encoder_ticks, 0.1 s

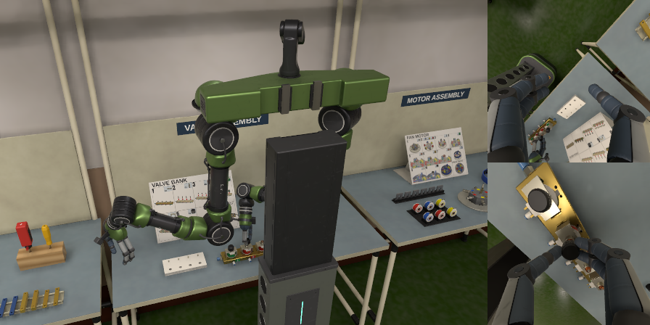R joints -38 3 81 35 -102 67, 324 44 911, 0 -5 -100, 89 -45 2, 18, tips 0 -17 144, 12 17 146, -12 19 146. L joints 93 -4 127 33 -97 134, 123 582 1137, 0 0 -100, 82 57 0, 60, tips 0 39 145, 12 -38 146, -12 -38 147. Torso joints 843. Base. Camera -1059 483 2111, 84 -26 -48, -30 -95 0
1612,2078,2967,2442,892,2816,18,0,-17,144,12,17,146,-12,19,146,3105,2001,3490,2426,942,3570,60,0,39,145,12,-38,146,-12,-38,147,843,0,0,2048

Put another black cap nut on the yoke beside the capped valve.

1604,2086,2948,2437,908,2816,3,0,0,138,12,1,139,-12,1,139,3105,2001,3490,2426,942,3570,60,0,39,145,12,-37,146,-12,-38,147,843,0,0,2048
